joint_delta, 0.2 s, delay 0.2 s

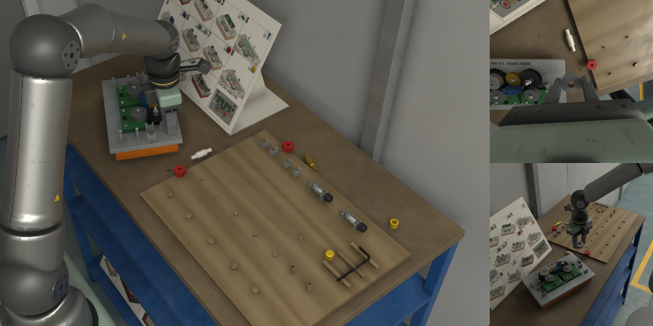R joints -35 22 -4 103 2 55 48, 463 256 119, 0 0 -100, -32 -95 0, 39. Torso joints 511. Base. Camera -39 -680 1040, 43 56 -71, 80 -61 0

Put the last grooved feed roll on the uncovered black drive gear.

R442594507348504554609489 B500500500
